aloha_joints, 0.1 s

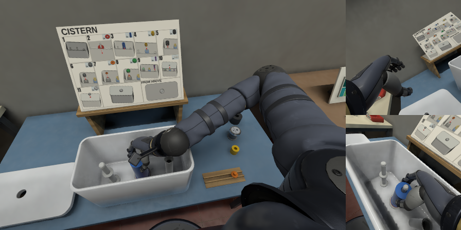R joints 77 42 -108 134 25 -60 104, 381 -23 145, -10 34 -94, 97 25 -2, 43, tips 15 16 124, 24 73 125, 6 76 125, -10 42 56, -22 41 51. L joints -51 62 64 125 -71 40 161, 429 381 364, 47 -36 -81, -77 28 -57, 65, tips 15 -6 124, 21 -86 126, 4 -87 126, -13 -87 122, -27 -87 110. Torso joints 701. Base. Head -26 49. Camera 120 -34 669, 59 -28 -76, -44 -90 0
[-0.885, 1.083, 1.121, 2.184, -1.231, 0.693, 2.802, 0.68, 0.015, -0.006, 0.124, 0.021, -0.086, 0.126, 0.004, -0.087, 0.126, -0.013, -0.087, 0.122, -0.027, -0.087, 0.110, 1.341, 0.727, -1.888, 2.338, 0.428, -1.040, 1.821, 0.45, 0.015, 0.016, 0.124, 0.024, 0.073, 0.125, 0.006, 0.076, 0.125, -0.010, 0.042, 0.056, -0.022, 0.041, 0.051, 0.701, 0.000, 0.000, 0.000, -0.452, 0.861]

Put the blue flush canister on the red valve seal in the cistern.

[-0.885, 1.083, 1.122, 2.185, -1.231, 0.693, 2.803, 0.68, 0.015, -0.006, 0.124, 0.021, -0.086, 0.126, 0.004, -0.087, 0.126, -0.013, -0.087, 0.122, -0.027, -0.089, 0.109, 1.348, 0.728, -1.885, 2.343, 0.442, -1.044, 1.818, 0.48, 0.015, 0.015, 0.124, 0.024, 0.076, 0.126, 0.006, 0.078, 0.125, -0.010, 0.042, 0.056, -0.021, 0.041, 0.052, 0.701, 0.000, 0.000, 0.000, -0.449, 0.861]
